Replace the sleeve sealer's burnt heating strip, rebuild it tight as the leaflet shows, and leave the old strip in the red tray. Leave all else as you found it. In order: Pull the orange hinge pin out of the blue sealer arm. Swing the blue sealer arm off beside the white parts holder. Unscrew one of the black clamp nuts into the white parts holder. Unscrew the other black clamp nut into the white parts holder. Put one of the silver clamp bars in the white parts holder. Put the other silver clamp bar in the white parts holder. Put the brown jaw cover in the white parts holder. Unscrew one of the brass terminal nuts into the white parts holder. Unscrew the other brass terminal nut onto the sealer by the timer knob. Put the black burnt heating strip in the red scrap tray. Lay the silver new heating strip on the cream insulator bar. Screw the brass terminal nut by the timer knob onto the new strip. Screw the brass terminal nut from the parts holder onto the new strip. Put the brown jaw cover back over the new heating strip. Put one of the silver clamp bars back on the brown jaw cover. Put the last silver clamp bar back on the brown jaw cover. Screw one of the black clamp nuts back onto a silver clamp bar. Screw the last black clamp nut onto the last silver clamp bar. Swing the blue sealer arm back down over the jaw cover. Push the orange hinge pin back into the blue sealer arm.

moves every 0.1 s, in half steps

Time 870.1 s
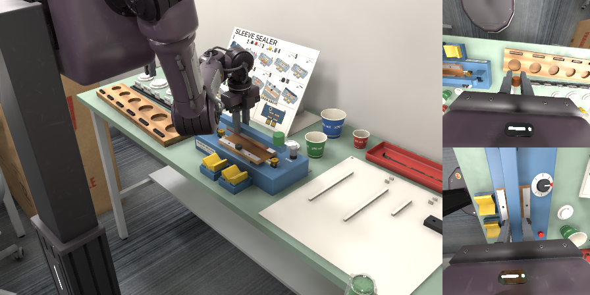C531 R506666542500600499577500564022e481611464 L437636586500600500436500577017e366551592

R499502496
R498502494
R498500494
R499500496
hold
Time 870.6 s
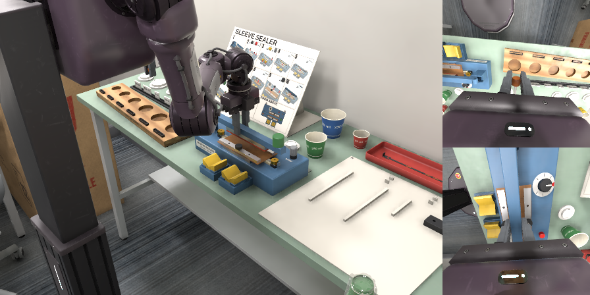C531 R506667542500600499577500563022e480611464 L437636586500600500436500577017e366551592

hold
hold
R499498496
R499500496
hold
R499500496
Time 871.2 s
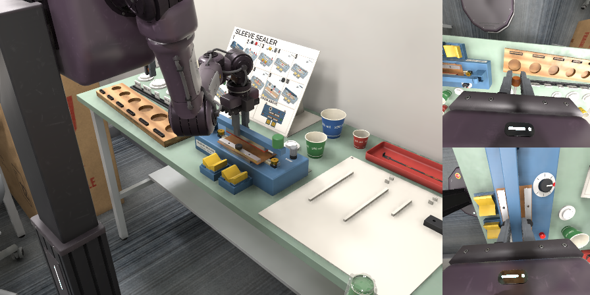C531 R506668542500600499577500564022e479611464 L437636586500600500436500577017e366551592

R499502496
hold
R501500498
R501502498
R499502498
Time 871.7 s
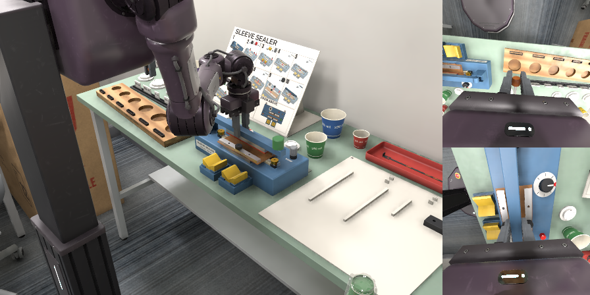C531 R506669542500600499577500563022e478611464 L437636586500600500436500577017e366551592

R499502498
hold
R499500496e499502496
R501500496
R501502496
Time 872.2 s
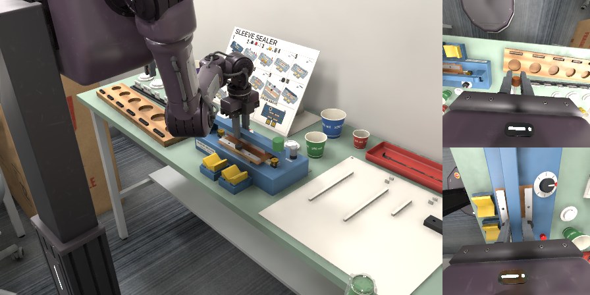C531 R506670542500600499577500564022e477611463 L437636586500600500436500577017e366551592

hold
hold
R499498496
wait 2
R501498498
R501500498
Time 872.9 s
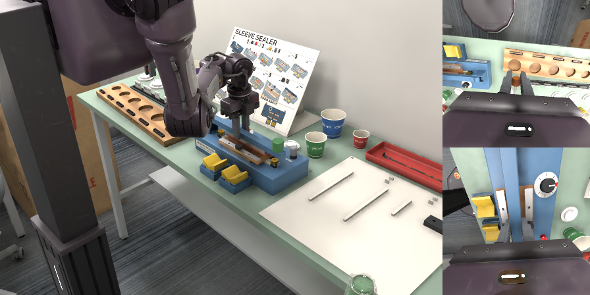C531 R506671542500600499577500563022e477611463 L437636586500600500436500577017e366551592

R499500498
R499502496e499500496
R501502496
R501502498
R499500498
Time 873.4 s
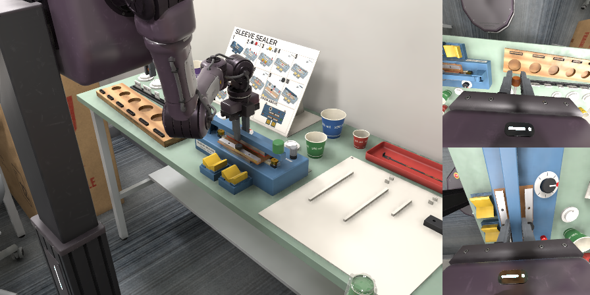C531 R506672542500600499577500564022e476611463 L437636586500600500436500577017e366551592

R499500498e501502498
R501500496
R501502496
hold
R499500498
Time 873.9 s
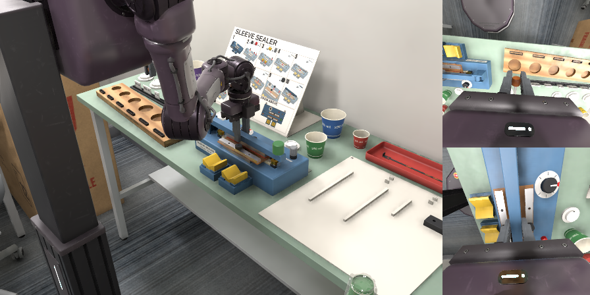C531 R506673542500600499577500563022e476612462 L437636586500600500436500577017e366551592

R499502498
hold
R499500496
R499502496e499500498
hold
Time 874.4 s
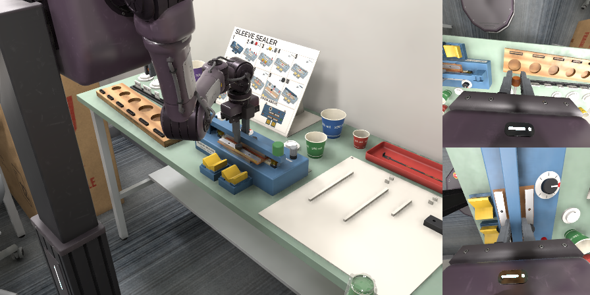C531 R506674542500600499577500564022e475612461 L437636586500600500436500577017e366551592

R499496496
R499494496
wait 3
R501496498
hold
R499496498
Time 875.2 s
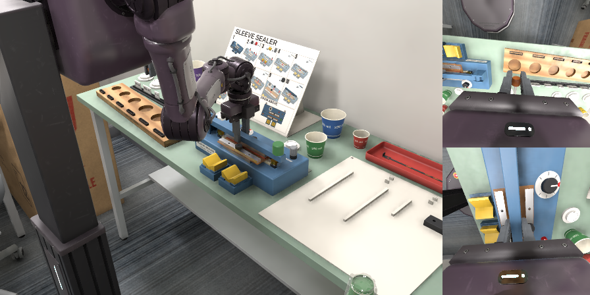C531 R506673542500600499577500564022e476612461 L437636586500600500436500577017e366551592

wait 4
R501496496
hold
hold
R499498498
hold
R498496501
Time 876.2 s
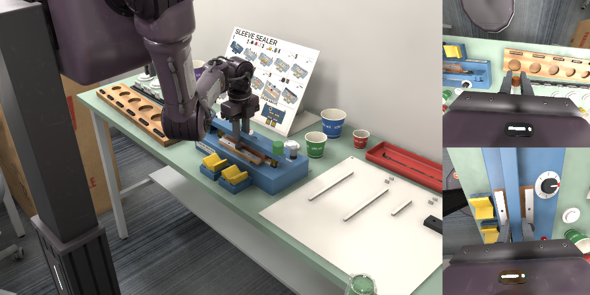C531 R506673542500600499577500564022e476612461 L437636586500600500436500577017e366551592

hold
hold
R499498498
hold
R498496501
hold
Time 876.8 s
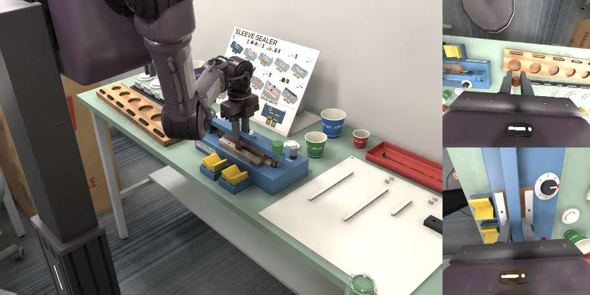C531 R506673542500600499577500564022e476612462 L437636586500600500436500577017e366551592

R499496498
hold
hold
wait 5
R499498498
R499500496
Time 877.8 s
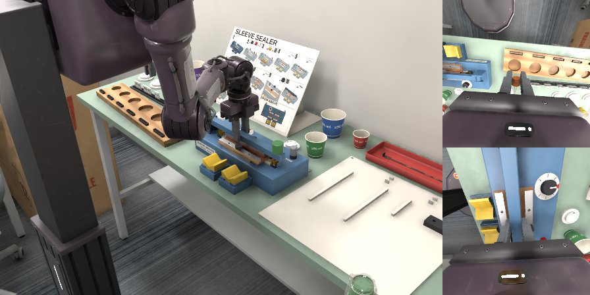C531 R506673543500600499577500564022e476612462 L437636586500600500436500577017e366551592

hold
R499500496
hold
R501500496
R501498498
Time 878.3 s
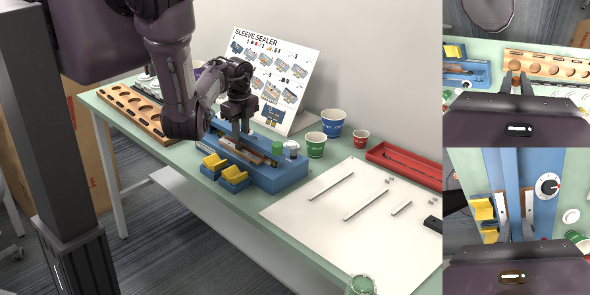C531 R506674542500600499577500563022e475612462 L437636586500600500436500577017e366551592

hold
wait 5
R501500496500500500515
R501500496500500500511
hold
hold
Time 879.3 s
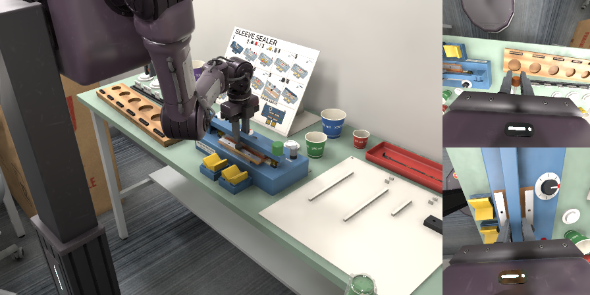C531 R506674542500600499577500564030e475612462 L437636586500600500436500577017e366551592

hold
hold
hold
hold
R497494497
R499486496
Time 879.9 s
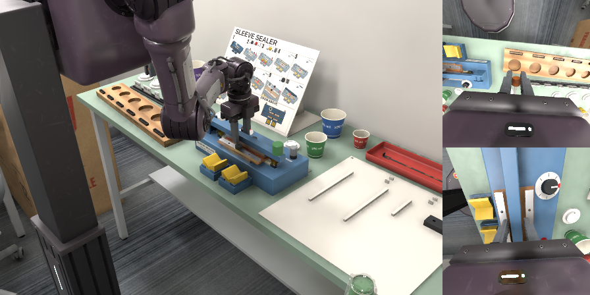C531 R506673542500600499577500564033e476612461 L437636586500600500436500577017e366551592

R501480496
R501474498
R501468498
R496462495500496500500
R489464485500482500500
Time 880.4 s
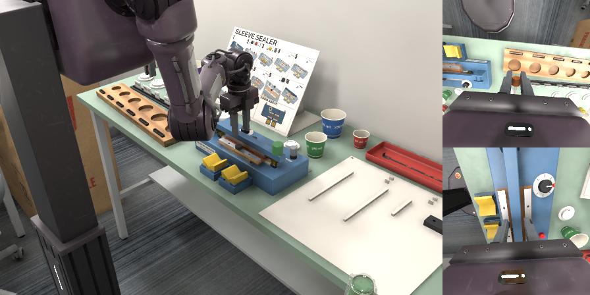C531 R506666542500600499576500565033e480612460 L437636586500600500436500577017e366551592

R483472472500466500500
R476484461500454500500
R475492458501446502500
R472494454499442502500
R475494453498442501500
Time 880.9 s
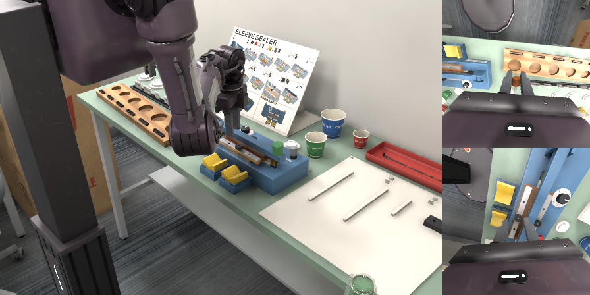C531 R499662532500600499541501591033e480614447 L437636586500600500436500577017e366551592

R481498451500444500500
R484500448500444500500
R491500448500444500500
R495502449500444500500
R494502447500446500500
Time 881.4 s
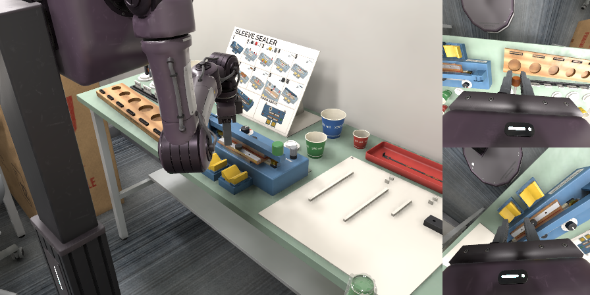C531 R496662519501600500488500599033e477614432 L437636586500600500436500577017e366551592

R494500447500446500500
R494500454498452501500
R495502462498460501500
R497502470500468500500
R497500476500476500500
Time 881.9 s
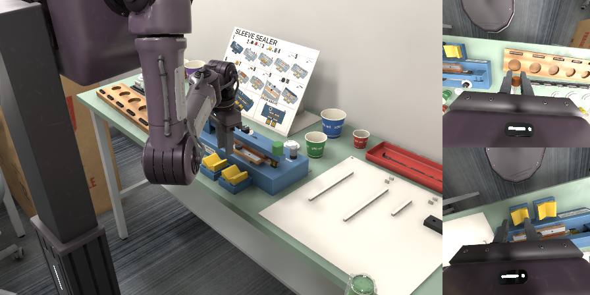C531 R495662508501600500448501585033e471612421 L437636586500600500436500577017e366551592

R499500482500484500500
R501498489500490500500
R500500494500494500500
R499500496
hold
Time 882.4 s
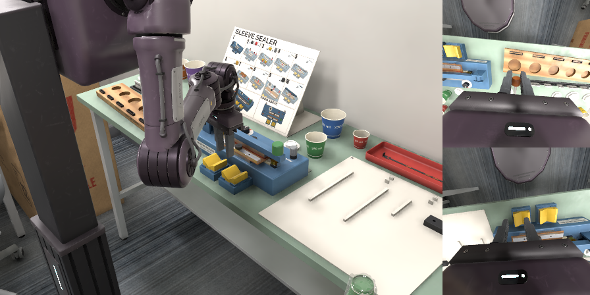C531 R494662506501600499440501580033e470611419 L437636586500600500436500577017e366551592

hold
L502500493
L505502490
L510508486e514500506
L512516486
L518520482
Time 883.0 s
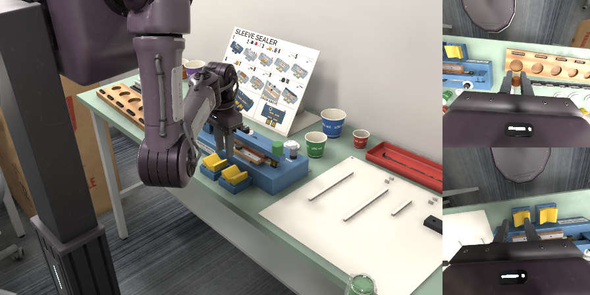C531 R494662506501600499440501580033e470611419 L439638584500600500436500577017e369552593

L520524475
L520530471
L523534466
L525534465
L526532467
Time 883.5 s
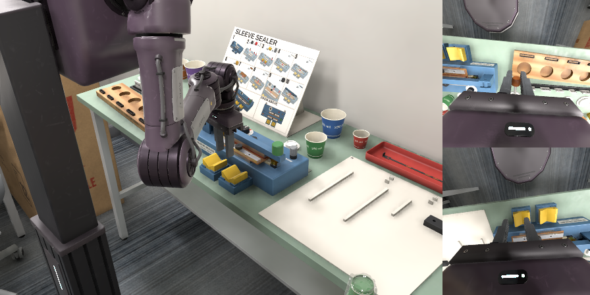C531 R494662506501600499440501580033e470611419 L445647576500600500436500577017e377558594

L525534465e539520503
L523536466
L526536467
L526536469
L526536469
